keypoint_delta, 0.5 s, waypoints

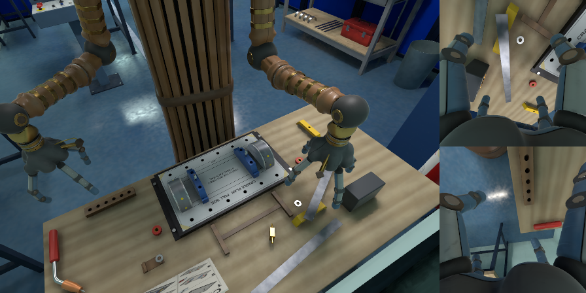R -575 663 464, 0 100 0, -45 0 -89, 149, tips 0 -84 179, 144 0 159, 0 85 179, -146 0 158. L 291 681 454, -1 100 2, -98 0 -20, 195, tips 0 108 180, 110 0 179, 0 -107 180, -110 0 179. Base. Camera 813, -5 75 66, 100 6 0

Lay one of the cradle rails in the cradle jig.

R500500500503499504499499496t500500500i503500498m500500500r501500501 L500500501527500502473500494t500487499i483500500m500515499r517500500 B500500500
